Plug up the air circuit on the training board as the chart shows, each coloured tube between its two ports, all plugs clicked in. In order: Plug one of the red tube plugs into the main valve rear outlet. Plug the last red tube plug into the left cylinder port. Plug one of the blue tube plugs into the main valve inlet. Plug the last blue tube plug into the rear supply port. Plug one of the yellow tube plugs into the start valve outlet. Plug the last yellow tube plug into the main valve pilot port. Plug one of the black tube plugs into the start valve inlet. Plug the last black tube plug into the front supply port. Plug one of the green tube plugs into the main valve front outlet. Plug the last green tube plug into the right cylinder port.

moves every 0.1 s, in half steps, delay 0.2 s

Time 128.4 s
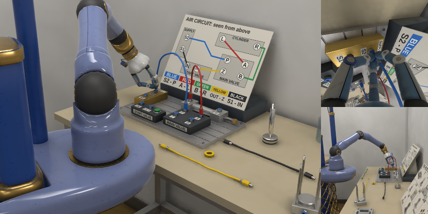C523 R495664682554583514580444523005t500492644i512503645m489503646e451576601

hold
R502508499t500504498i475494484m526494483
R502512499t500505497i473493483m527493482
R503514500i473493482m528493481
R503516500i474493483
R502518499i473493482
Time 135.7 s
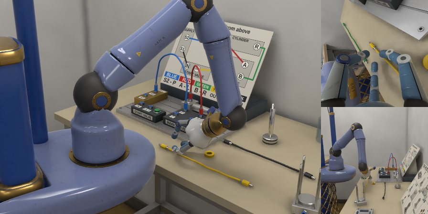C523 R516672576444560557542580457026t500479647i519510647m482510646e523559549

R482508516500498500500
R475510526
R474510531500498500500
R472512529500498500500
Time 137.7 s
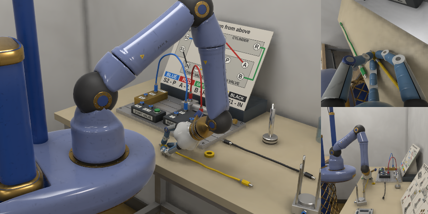C523 R507680585442560555543580459010t500488647i513503646m487504646e524563555

Rt500508496i486496492
hold
Rt500506497
hold
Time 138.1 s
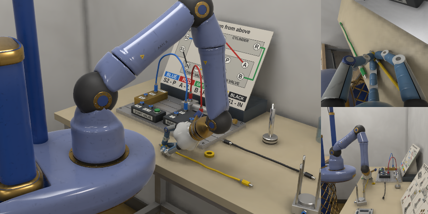C523 R507680586442560555543580459006t500491644i512502645m488503645e524564555

Rm514496493
R500498500
R497482503497498497500
R491464508493494492500
R477448517490490488500i486496493
R459438529487484482500
R438438548482480476500t500505498
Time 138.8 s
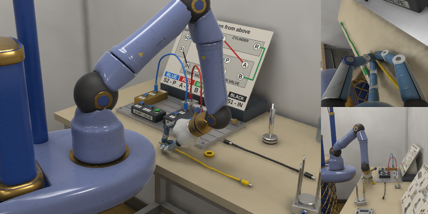C523 R505676586443564552547577457006t500492644i512503645m488503645e517555556

R419442562478476471500
R407450569478474469500i485496492
R400458570480474467500m515495492
R401462572481474466500
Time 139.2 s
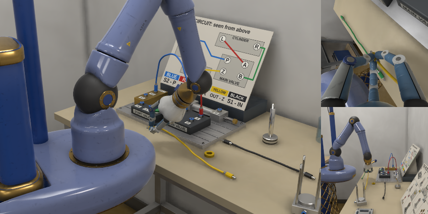C523 R492664596449579534566561457006t500492644i512503645m488504645e490539558

R404462572483474465500t500504498i485496492
R406462575484474463500
R410462577486472462500
R426466577489472459500m515496492
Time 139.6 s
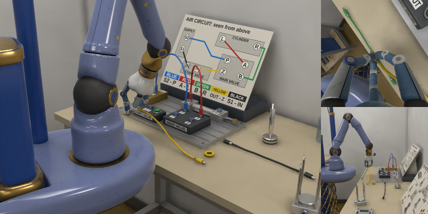C523 R472656611467593514587536465005t500492644i512503645m488504645e470533557

R446470575490472458500t500503498
R470474570493472458500e436520539
R496480564495472457500e442524539
R536490554496472456500i485497492
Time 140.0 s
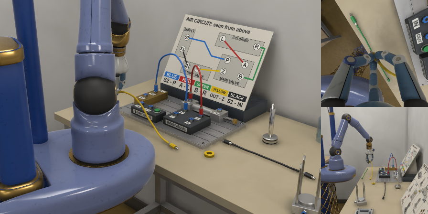C523 R459649626494600502598506483005t500492644i512503645m488504645e456536564

R570498545499474456500
R595506534502474459500m516496492
R606512525503474461500
R598518519504476462500i484497492
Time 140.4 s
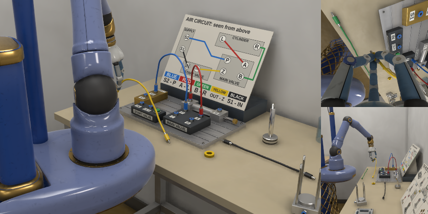C523 R468647637524597501597476502005t500493644i511503645m488504645e450541571

R581522518505480466500t500502499
R556532510505482472500
R537538503505486478500
R520538499504488483500
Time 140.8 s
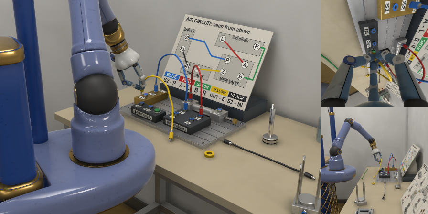C523 R487651643546588510587453516005t500493644i511503645m488503645e446545575

R509534495502492487500m516497491
R505522496502496493500
hold
hold
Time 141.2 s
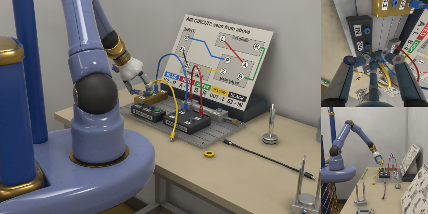C523 R490658643554582516580443521005t500493644i511503645m488503645e440549578

hold
hold
hold
R502508499506500500500i483498491
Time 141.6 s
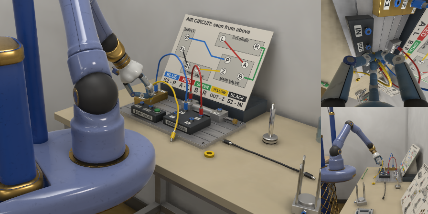C523 R490658643555582516579443521005t500493644i511503645m488503644e440549578

R502514499511500504500m516497491
Rt500501499
Rt500501500m516498492
Rt500499501i485498493m514499494
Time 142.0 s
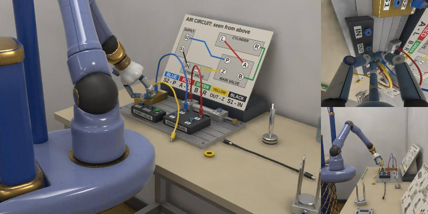C523 R491660643554582520580443519005t500493644i511503645m488503644e439549578

Rt500498501i489499495m512500495
hold
Rt500502498i492498496m508499497
hold
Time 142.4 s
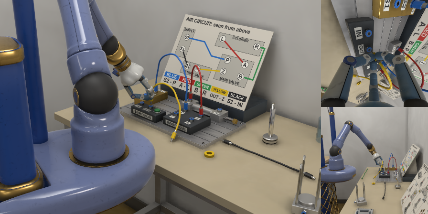C523 R491660643553582520580443519005t500492644i510504645m489503644e439549578

Rt500504498i490497495m510498496
hold
hold
R500506500
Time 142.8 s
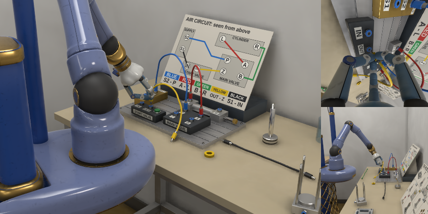C523 R491660643553582520580443519004t500493643i511503645m489503645e439549578

R500510500
R500510500
R500508500
R500508500
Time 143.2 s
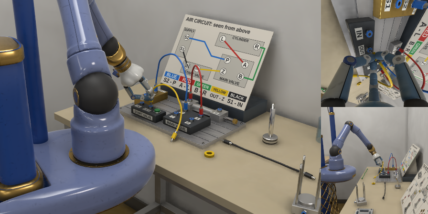C523 R491661643553582520580443519003t500494643i511503645m489503645e438550579

R501510502
hold
R500504500i489496494m511497494
Rt500504498i488495493m512496493
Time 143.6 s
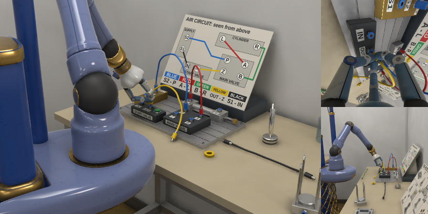C523 R491663643554582520580443519003t500494643i510503645m489504645e438551580

hold
Rt500503498
hold
R501504502
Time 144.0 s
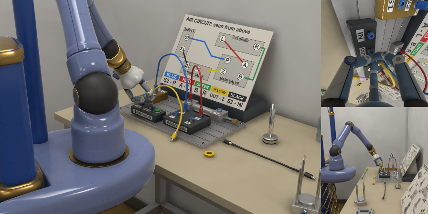C523 R491663643554582520580443519002t500495643i510503645m489504644e438551580

R501506502
hold
hold
Ri488496494
Rm512496494
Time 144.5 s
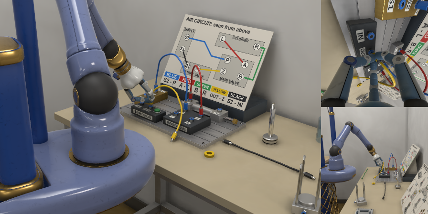C523 R491663643554582520580443519002t500495642i510503644m489504644e438552580

Rt500505497i485495491m515494492
R500508500t500509495i480492487m519491488
R500512500t500509494i479492486m520491487
R500514500
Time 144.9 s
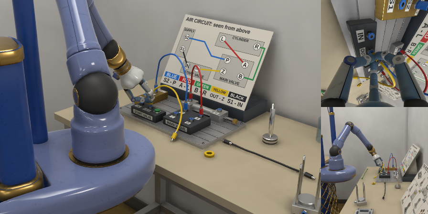C523 R491663643554582520580443519002t500495642i510503644m489504644e437552580

R503516500i479491486
R503518500t500507496
R503520500
hold
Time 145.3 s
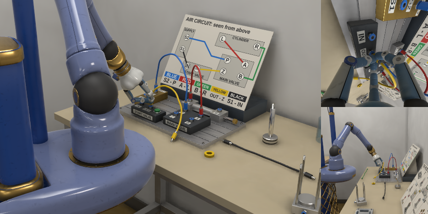C523 R490664643554582521580443518001t500498640i510504644m489504644e437553581

hold
R504512502
hold
hold
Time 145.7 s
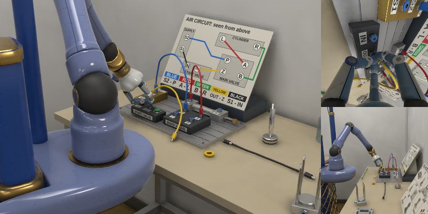C523 R490665643554582521580443518000t500500639i510504645m489505645e436553581

R506514500
R506516500
hold
hold
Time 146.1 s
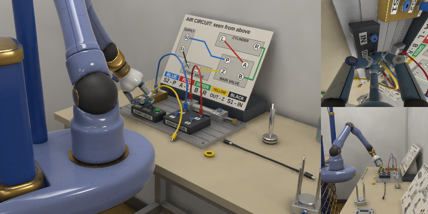C523 R490666643554582521580443518000t500501639i511504645m489505645e436553582

hold
hold
R504516502
R504518502
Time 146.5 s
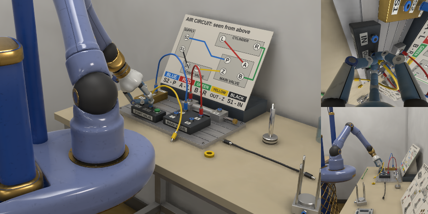C523 R490666643554582521580443518000t500501638i511504645m489505645e436554582

hold
hold
hold
R506506500t500502499i479491486
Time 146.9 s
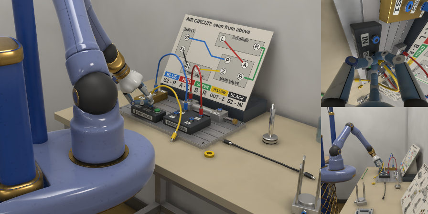C523 R490667643554582521580443518000t500501638i511503645m490505645e436554582

R506500500500500503500t500497502i485494491m514493491
R506490500495502507500t500486506i498502498m502500498
R506478500493502511500t500484508i503506502m497504502
R501466502492504515500t500482506i508508502m492507502
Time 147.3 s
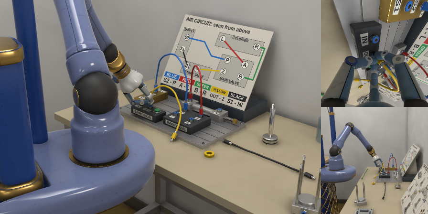C523 R490666643552583519581444519001t500497640i511502644m490504644e438553582

R497462500490504516500t500490503i508509503m492508503
R497466500490504513500i506507502
R500474500492502509500i501502500m498501500
R500484500495502507500
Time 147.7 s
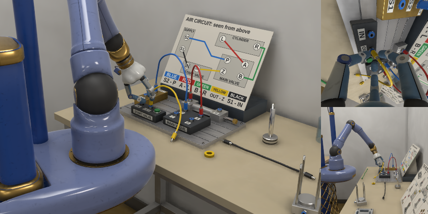C523 R490659643544589513586454520026t500480647i519511647m482511647e448547579

Rm501499500
Ri499499500
hold
R500502500
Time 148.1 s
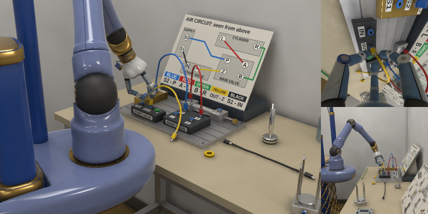C523 R490658643542590511588457520026t500479647i518511647m482511647e451546578

R503510500
R506518500
R508522501
R508522503
R508518503
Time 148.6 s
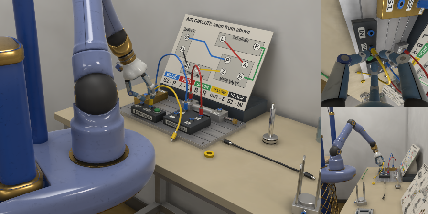C523 R490660643542590510588457520025t500479647i518510647m482510647e451548580

R505514503
hold
R500502500
hold
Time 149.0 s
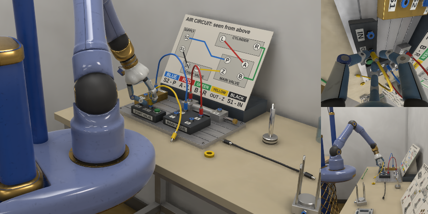C523 R492664644542590510588457520025t500479647i518510647m482510647e451550582

Rt500506500i495497500m505497500
hold
Rt500506500i495497500m505497500
Rt500506500i495497500m505497500
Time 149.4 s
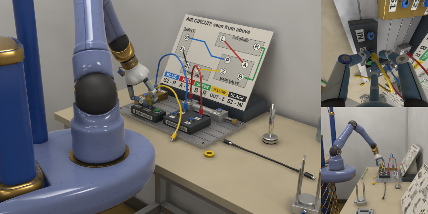C523 R492664644542590511588457520018t500484647i515509647m485509647e451550582

Rt500505500i495497500m505497500
Rt500504498i495497497m505497497
Rt500509494i488493492m513492491
Rt500513492i483490488m518490488
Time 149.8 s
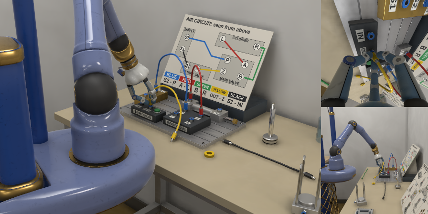C523 R492664644542590511588457520011t500487648i512507648m488507648e451549582

hold
Rt500515492i481490488m520489487
Rt500516491i481490487m521489486
Ri480490487
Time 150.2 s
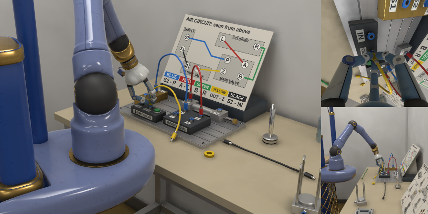C523 R492664644542590510588457520008t500488646i511505646m489506646e451550582

hold
hold
hold
R502496499
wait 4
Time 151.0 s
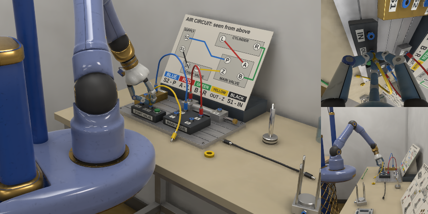C523 R492664644542590511588457520008t500488646i511505646m489506646e451550582

hold
R500492500i481491488
R501488502
R501486502t500515492i482492489m520490487
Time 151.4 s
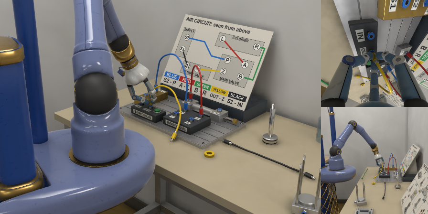C523 R492664644542590510588457520008t500488646i511505646m489506646e451549582

R502488499
R500488497
R499488498t500513493m519489488
R499488498
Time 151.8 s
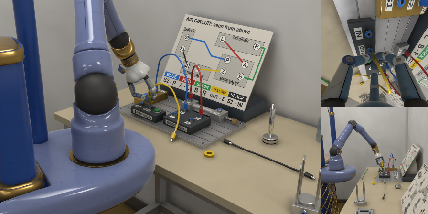C523 R492661644542590511588457520008t500489646i511506646m489506646e451548581

R500490500i482492489
hold
hold
Rm519490488
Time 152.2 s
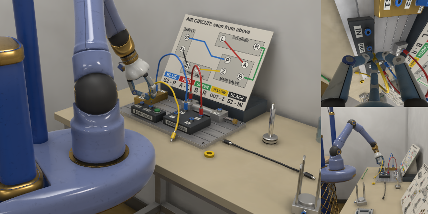C523 R492659644542590511588457520008t500489646i510506646m489506646e452547579

hold
hold
hold
hold
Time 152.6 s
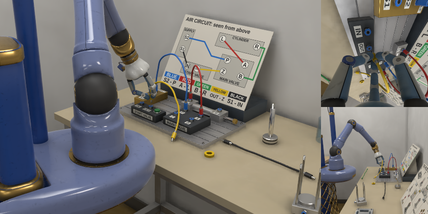C523 R492659644542590511588457520008t500489646i510506646m489506646e452547580

hold
R500502500
hold
hold
hold
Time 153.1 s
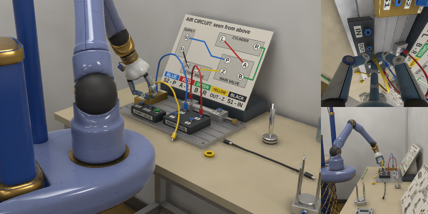C523 R492659644542590510588457520008t500489646i510506646m489506646e452547580

hold
hold
R502502499498500507500
R502504499496500514500
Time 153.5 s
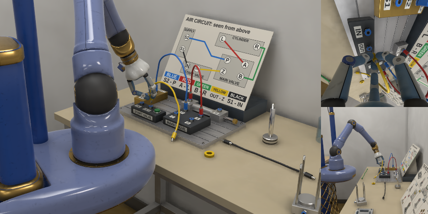C523 R492659644542590511588457520008t500489646i510506646m489506646e452547580

R502504499496500517500
R500504497496500517500
Ri482493489m520490487
hold
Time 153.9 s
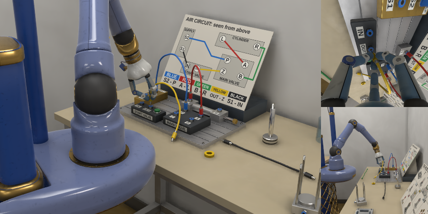C523 R492660643532594508592467521008t500489646i510506646m489506646e458547580

hold
hold
hold
R501502502
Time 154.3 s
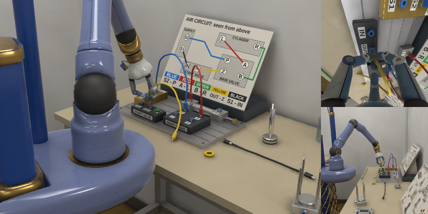C523 R492660643531595508592468521008t500489646i510506646m489506646e459547580

R501506502
R501508502
R500510500
R500510500
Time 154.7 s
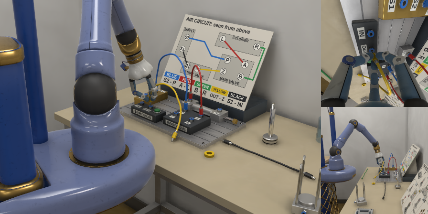C523 R492662643531595508592468521008t500489646i510506646m489506646e459547581

R500508500
R499506498
hold
hold
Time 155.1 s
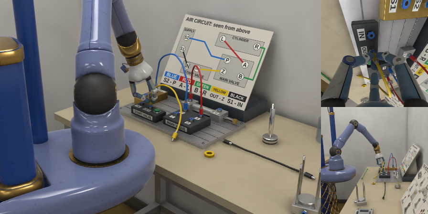C523 R492663644531595508592468521008t500490645i510506646m488507646e459548581

Rt499511494
hold
R502504499
R503508500498500501500
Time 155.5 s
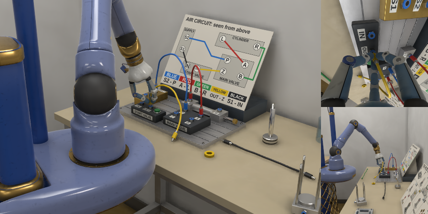C523 R492663643531595508592468521008t500490645i510507646m488507646e458548581

hold
hold
hold
hold
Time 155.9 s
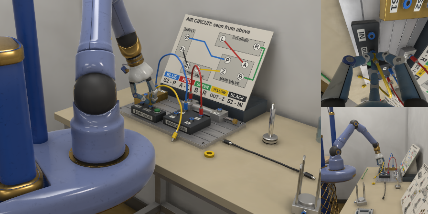C523 R492664644531595507592469521008t500490645i510507646m488507646e459549582

R500506500t499515491i478490485m526487481
R500510500t499516491i477489484m527486480
R502514499t499516491
R502516499t499516491i476489484
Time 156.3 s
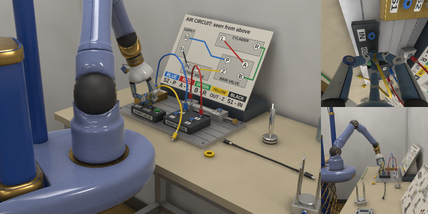C523 R492664644531595507592469521007t500490645i510507645m489507646e459549582

R502518499t499516491
Rt499516491m527485480
R502512499t499516491
hold
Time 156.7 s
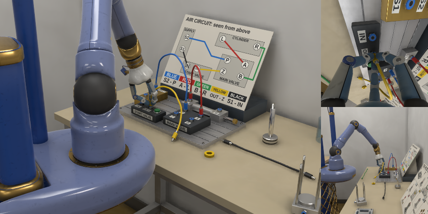C523 R492665644531595507592468521007t500491645i510507645m489507646e459549583

hold
R502502499
R502494499
R502494499
hold
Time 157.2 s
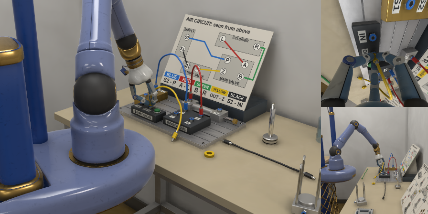C523 R492665644531595507592468521007t500490645i510506645m489507646e459549583

hold
R500504500t499516491i476490484m527487480
R500510500
R500510500t499515491
Rt499511494i482492489m521489486
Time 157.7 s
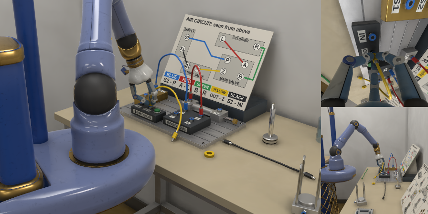C523 R492665644531595507592469521007t500490645i510506645m489507646e459549583

R500504500t500503498i494497497m508496496
R502498499t500499500i501500500m500499500
Rt500498500i501500500m499500500
Rt500498500i501501500m499501500
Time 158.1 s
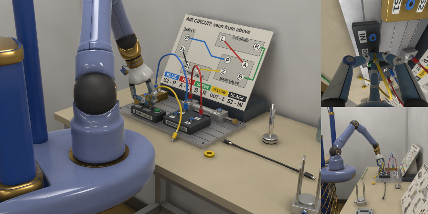C523 R492665644531595507592468521010t500489645i511507646m488508647e459549583

Rt500498500i501501500m499501500
Rt500494501i504503500m496503500
Rt500492501i507504500m495503500
Ri505503501m496502500
hold
